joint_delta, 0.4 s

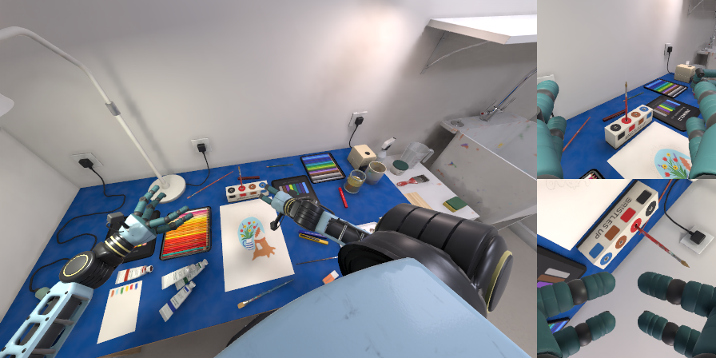R joints -32 35 -4 130 -4 -42 6, 442 -273 181, 83 1 -56, 47 53 70, 15, tips 19 -15 109, 19 16 108, -19 17 108, -19 -17 108. L joints 26 40 -46 94 142 -31 -8, 521 25 295, 38 -93 0, -93 -38 0, 112, tips 19 66 131, 19 -66 131, -19 -66 131, -19 66 131. Torso joints 782. Base. Head -34 49. Camera 117 -44 740, 54 -37 -75, -56 -83 0

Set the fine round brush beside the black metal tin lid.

R425563584535687484542502t500498501i500501501m500499501r500501501 L500500500500500501501500 B500500500
